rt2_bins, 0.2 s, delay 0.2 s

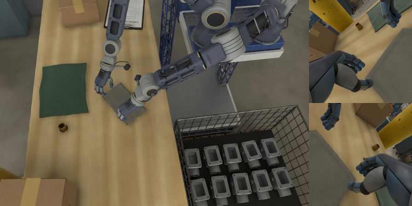R 352 -631 63, 4 11 -99, 67 -74 -5, 33, tips 13 16 104, 17 62 106, 3 62 105, -10 63 102. L 482 -551 64, -12 1 -99, -37 93 5, 33, tips 12 -16 104, 18 -62 106, 3 -62 105, -10 -63 102. Camera 993 -529 1049, -48 9 -87, 14 99 3

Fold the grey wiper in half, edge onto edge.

0 135 120 115 131 133 132 149 128 128 128 128 128 128 128 128 128 128 128 128 130 125 121 122 125 130 148 128 128 128 128 128 128 128 128 128 128 128 128
